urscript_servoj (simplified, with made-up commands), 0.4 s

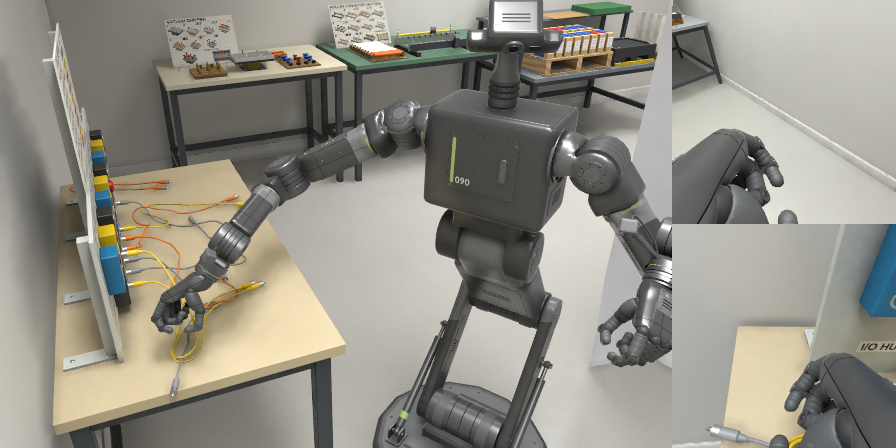R joints 48 51 -52 79 29 -54 98, 622 -408 85, 41 29 -86, 57 -82 0, 12, tips 17 27 107, 17 66 107, 7 43 74, -10 40 66, -21 39 59. L joints -3 38 35 137 55 -93 52, 364 355 236, 29 -48 -83, -86 -50 -1, 12, tips 17 -28 106, 18 -67 108, 6 -43 74, -10 -40 66, -21 -39 60. Torso joints 330. Base. Camera 1200 443 880, -70 -52 -48, -59 81 -2
right: servoj([0.8332, 0.8968, -0.9050, 1.3779, 0.5131, -0.9449, 1.7025])
right: rq_move(222)
right: set_thumb([0.017, 0.027, 0.107])
right: set_index([0.017, 0.066, 0.107])
right: set_middle([0.007, 0.043, 0.074])
right: set_ring([-0.010, 0.040, 0.066])
right: set_little([-0.021, 0.039, 0.059])
left: servoj([-0.0437, 0.6618, 0.6155, 2.3868, 0.9519, -1.6159, 0.9079])
left: rq_move(224)
left: set_thumb([0.017, -0.028, 0.106])
left: set_index([0.018, -0.067, 0.108])
left: set_middle([0.006, -0.043, 0.074])
left: set_ring([-0.010, -0.040, 0.066])
left: set_little([-0.021, -0.039, 0.060])
set_torso([0.330])
set_base([0.000, 0.000, 0.0000])

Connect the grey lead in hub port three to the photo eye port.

right: servoj([0.8446, 0.7735, -0.9376, 1.0764, 0.6587, -0.6115, 1.4275])
right: rq_move(221)
right: set_little([-0.022, 0.040, 0.059])
left: servoj([-0.0441, 0.6617, 0.6165, 2.3872, 0.9528, -1.6162, 0.9078])
left: rq_move(223)
left: set_index([0.018, -0.066, 0.108])
left: set_middle([0.006, -0.043, 0.073])
set_base([0.000, 0.000, -0.0005])
